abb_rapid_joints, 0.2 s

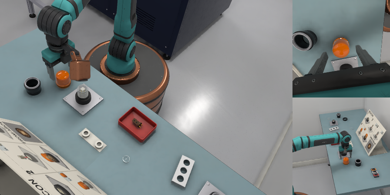R joints -25 -3 104 0 79 -76, 571 237 71, 0 0 -100, -98 -18 0, 79. Camera 876 900 854, -49 -38 -78, -74 65 15
MoveAbsJ [-24.9,-3.2,104.1,0.1,78.7,-75.7], vmax, fine, tool0;
g_MoveTo 78.7;

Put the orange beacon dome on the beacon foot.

MoveAbsJ [-25.2,-2.7,105.4,0.1,77.0,-75.4], vmax, fine, tool0;
g_MoveTo 75.6;
